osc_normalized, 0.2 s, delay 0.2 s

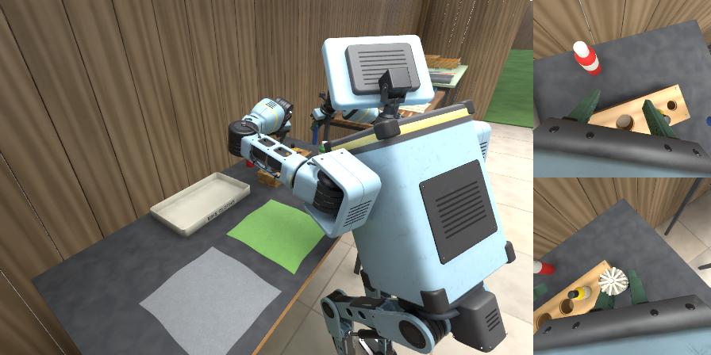R 639 -130 180, 57 1 -82, 0 -100 -1, 23. L 661 96 148, 47 -5 -88, -10 -99 0, 75. Base. Camera -367 672 646, 76 -40 -51, -48 -88 -3

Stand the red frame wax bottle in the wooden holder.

[0.043, 0.140, -0.029, 0.006, -0.001, 0.026, 0.75, 0.112, 0.173, 0.011, 0.010, -0.002, 0.096, -0.36, 0.000, 0.000, 0.000]
